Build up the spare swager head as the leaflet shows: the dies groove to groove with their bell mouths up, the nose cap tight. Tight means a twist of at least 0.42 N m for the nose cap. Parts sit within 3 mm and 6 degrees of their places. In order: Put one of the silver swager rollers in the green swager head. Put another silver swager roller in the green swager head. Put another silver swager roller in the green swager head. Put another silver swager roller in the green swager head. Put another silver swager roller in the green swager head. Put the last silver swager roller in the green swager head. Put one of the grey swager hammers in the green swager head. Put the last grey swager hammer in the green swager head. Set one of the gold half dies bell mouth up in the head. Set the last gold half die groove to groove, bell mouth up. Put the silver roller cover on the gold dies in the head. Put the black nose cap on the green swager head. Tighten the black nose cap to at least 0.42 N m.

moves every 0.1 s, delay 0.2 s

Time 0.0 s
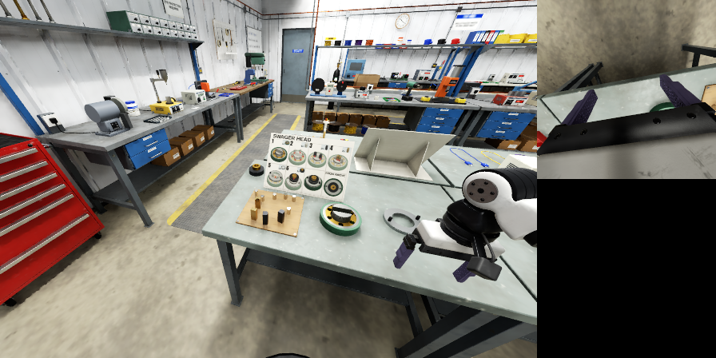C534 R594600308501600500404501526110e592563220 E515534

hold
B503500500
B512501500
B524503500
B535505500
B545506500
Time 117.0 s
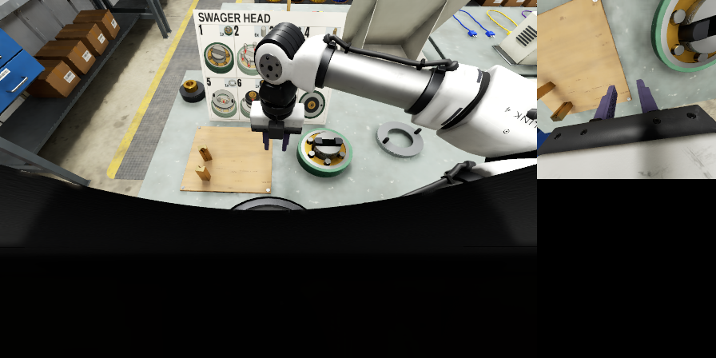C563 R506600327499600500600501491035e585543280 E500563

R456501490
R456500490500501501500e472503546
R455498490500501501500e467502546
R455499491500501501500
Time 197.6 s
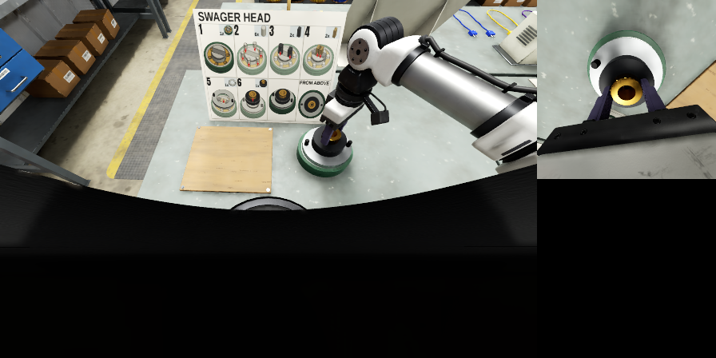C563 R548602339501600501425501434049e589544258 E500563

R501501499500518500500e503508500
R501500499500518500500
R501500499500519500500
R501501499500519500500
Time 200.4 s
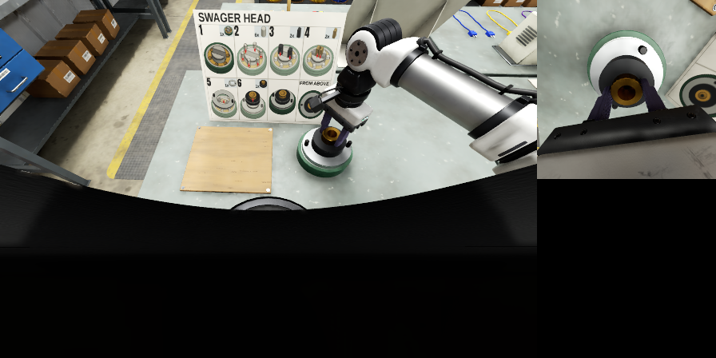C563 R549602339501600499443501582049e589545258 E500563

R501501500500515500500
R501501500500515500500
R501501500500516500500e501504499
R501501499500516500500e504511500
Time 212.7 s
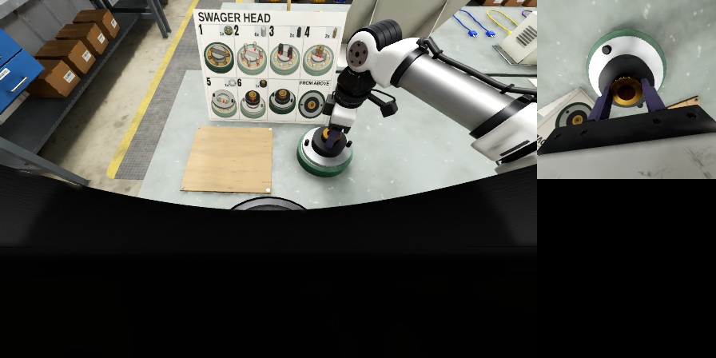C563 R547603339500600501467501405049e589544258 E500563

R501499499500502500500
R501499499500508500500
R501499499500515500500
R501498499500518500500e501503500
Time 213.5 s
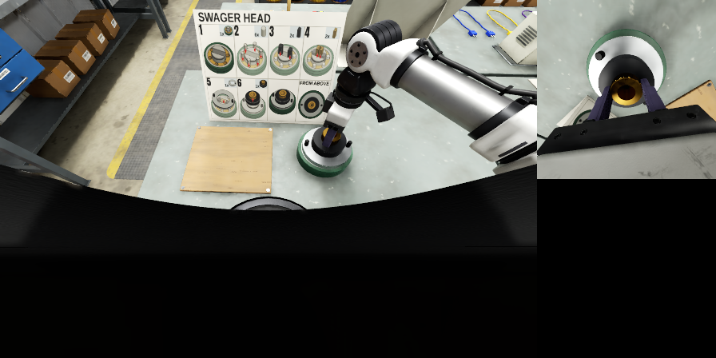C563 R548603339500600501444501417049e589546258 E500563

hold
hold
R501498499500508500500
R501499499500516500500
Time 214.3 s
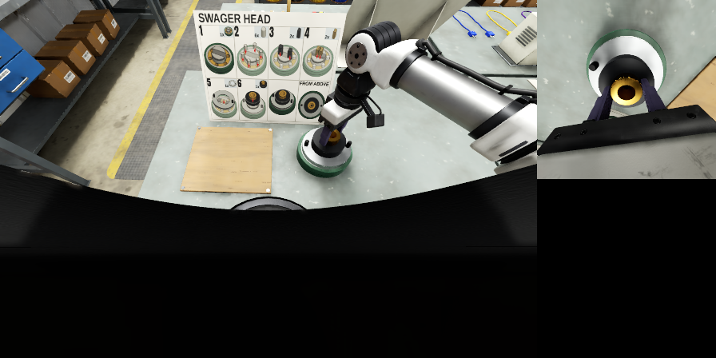C563 R548603340501600501419501441049e589544258 E500563

R501499499500511500500
hold
hold
R501499499500508500500
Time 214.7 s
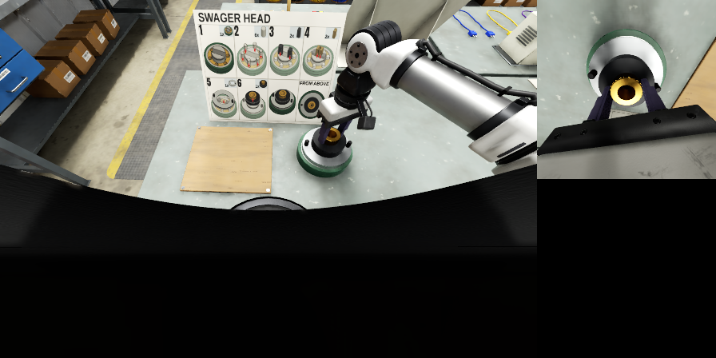C563 R548603340501600501408501461049e589545258 E500563

R501499499500515500500
R501499499500517500500
R501499499500517500500e501502500
R501499499500518500500e503510501
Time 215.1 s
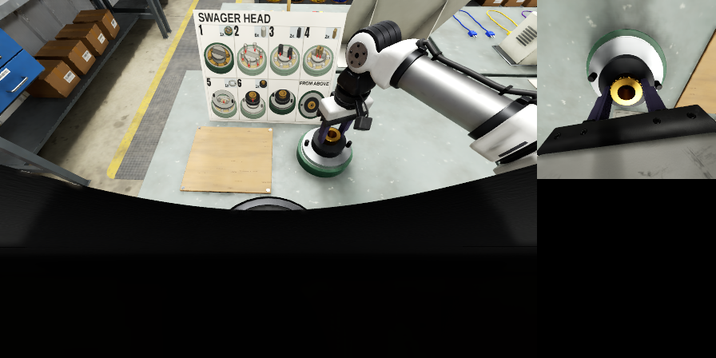C563 R548603340501600501404501472049e589544258 E500563

R501499499500518500500
R501499499500518500500
R501499499500516500500
R501499499500510500500
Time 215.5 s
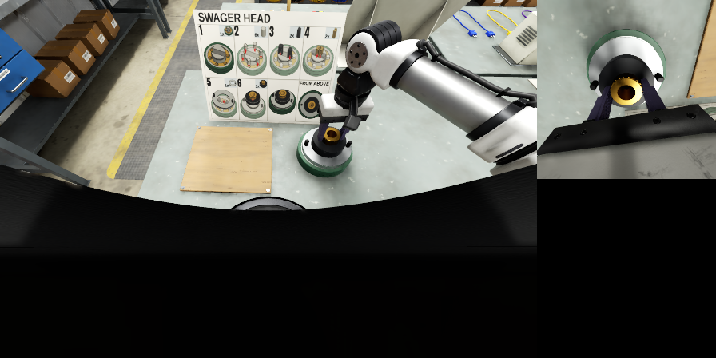C563 R548603339501600501400501497049e590546258 E500563

hold
hold
R500499499500508500500
R500499499500515500500
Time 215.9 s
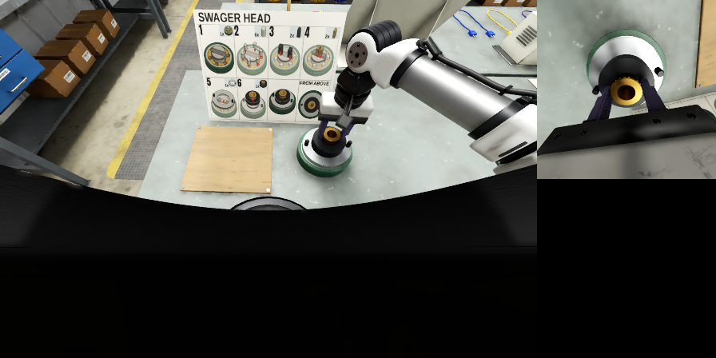C563 R549603339501600500401501513049e589545258 E500563

R500499499500517500500e501502500
R500499499500517500500e503509501
R500499499500518500500
R500499499500518500500
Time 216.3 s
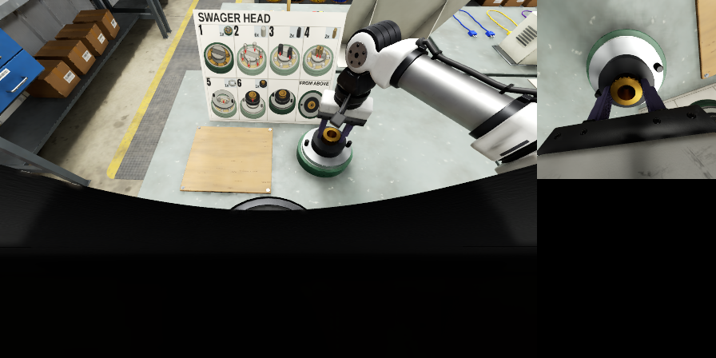C563 R549603339501600500404501530049e589544258 E500563

R500499499500518500500
R500499499500516500500
R500499499500510500500
hold
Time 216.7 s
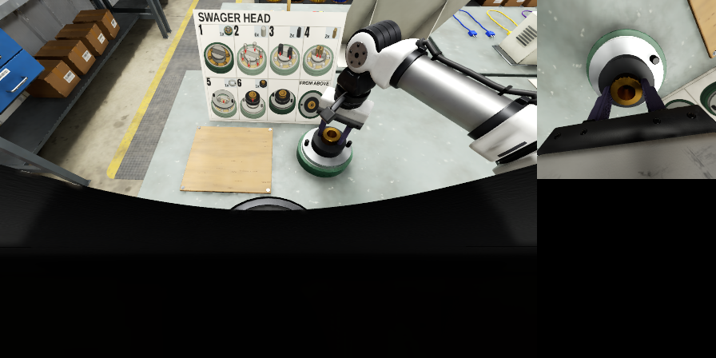C563 R549603339501600500416501554049e589545258 E500563

hold
R500499499500507500500
R500499499500515500500e501504500
R500499499500518500500e504510501
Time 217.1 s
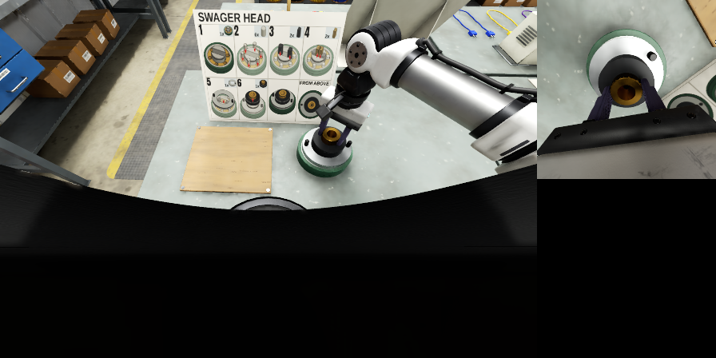C563 R549603339501600500421501561049e589544258 E500563

R500500499500517500500
R500500499500517501500
R500500499500518501500
R500500499500518500500
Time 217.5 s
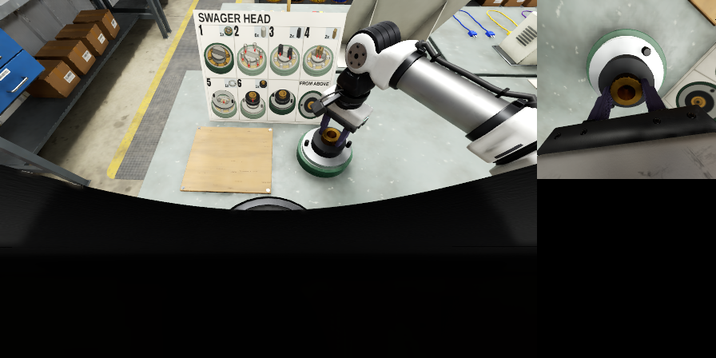C563 R549603339501600500437501578049e590546258 E500563

R500500499500516500500
R500500499500510500500
hold
hold
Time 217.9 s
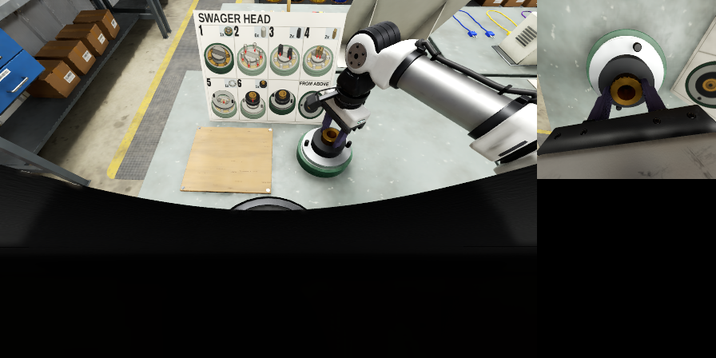C563 R549603339501600499459501591049e589544258 E500563

R500500499500507500500
R500500500500515500500e501503500
R500500500500518500500e503510501
R500500499500517500500
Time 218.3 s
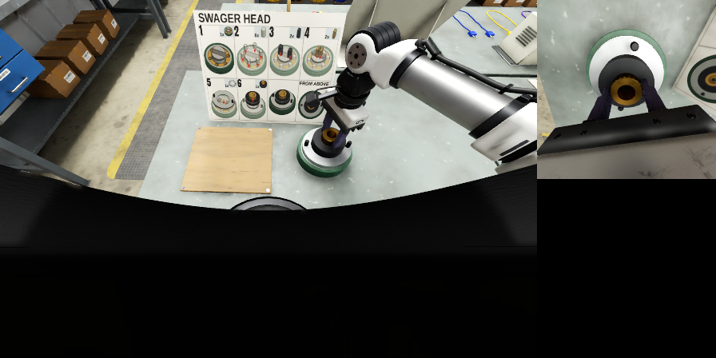C563 R549603339501600499465501594049e589543258 E500563

R500500499500517500500
R500500499500517500500
R500500499500517500500
R500500499500516500500
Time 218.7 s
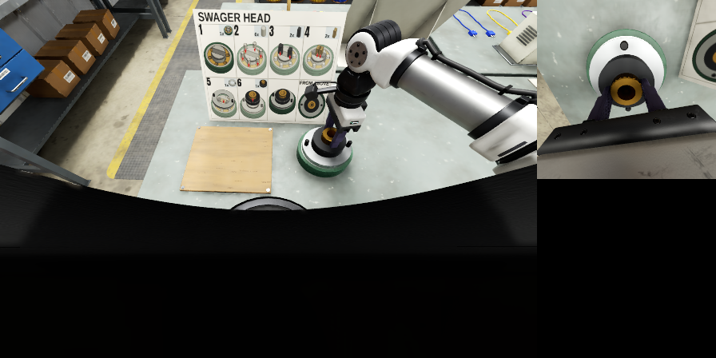C563 R549603338501600499491501600049e589545258 E500563

R500500499500511500500
hold
hold
R500500500500507500500e502506500
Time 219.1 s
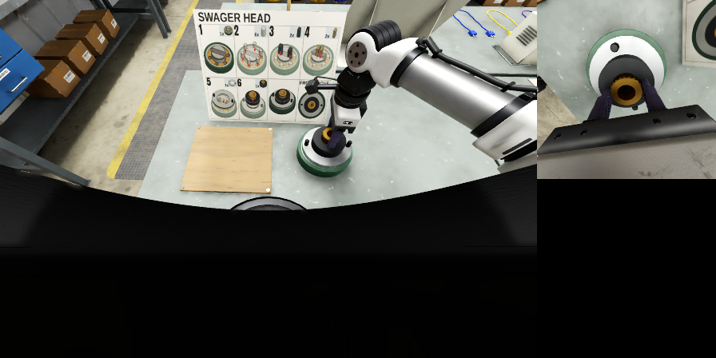C563 R549603338500600499513501599049e588543258 E500563

R500500500500514500500e504511501
R500500500500517500500
R500500499500517500500
R500500499500517500500
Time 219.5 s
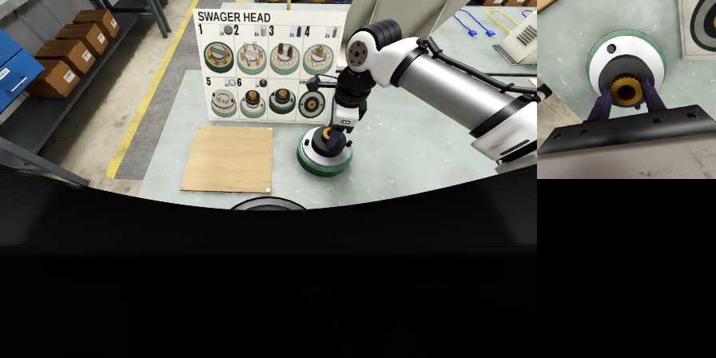C563 R549603338500600499524501597049e589545258 E500563

R500500499500517500500
R500500499500518500500
R500500499500516500500
R500500499500510500500
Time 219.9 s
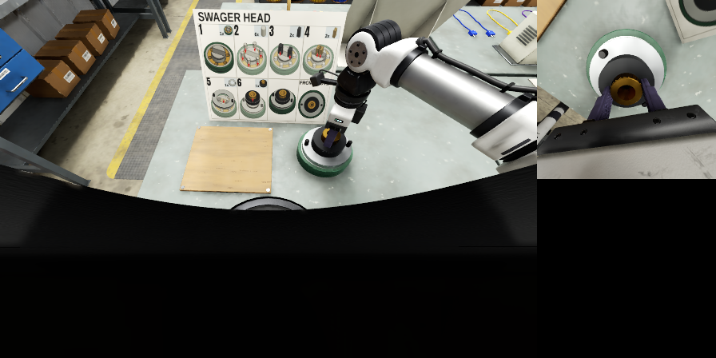C563 R548603338500600499548501588049e589543258 E500563

hold
hold
R500500499500500500514
R500500500
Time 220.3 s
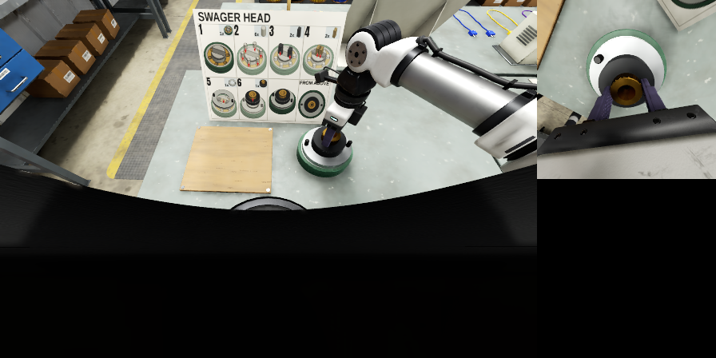C563 R548603338500600499561501579049e588541258 E500563

hold
hold
hold
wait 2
R500499500
